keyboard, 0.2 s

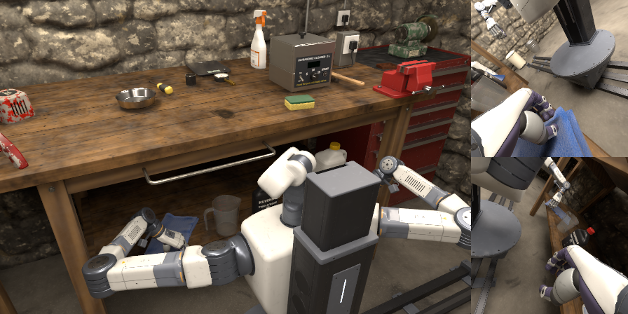R 454 856 1054, 1 100 1, -100 1 9, 30, tips 15 24 125, 21 70 126, 4 69 125, -13 70 121, -28 72 109. L -250 1032 983, 3 100 0, -100 3 2, 15, tips 15 -32 124, 21 -63 125, 4 -62 125, -13 -62 122, -27 -64 110. Base. Camera 1477, -1 50 87, 100 2 0

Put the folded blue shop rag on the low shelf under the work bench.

R> x1 L> a3 r1 l1 x7 thumb 0 -2 0 index 0 2 0 middle 0 3 0 ring 0 3 0 little 0 4 0
